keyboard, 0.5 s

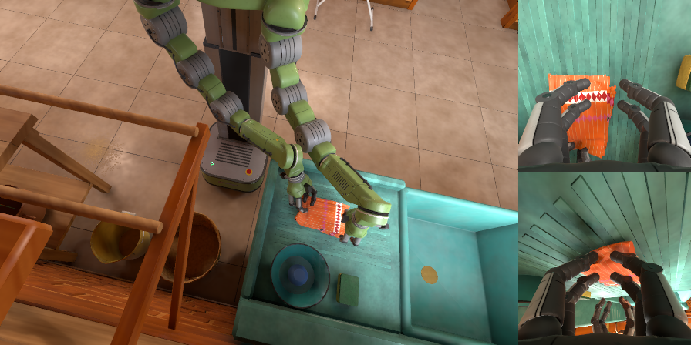R 232 911 271, 37 84 -40, 70 2 71, 16, tips 19 -16 146, 18 16 147, -18 16 147, -18 -16 147. L 374 879 167, 12 99 -3, -23 0 -97, 41, tips 19 29 147, 18 -29 147, -18 -29 146, -18 29 147. Camera 938, 5 91 40, 100 -6 0

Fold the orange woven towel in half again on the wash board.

R> f3 w1 L> d8 f7 s4 i1 e14 j1 z19 thumb 0 9 0 index 0 -9 0 middle 0 -8 0 ring 0 9 0
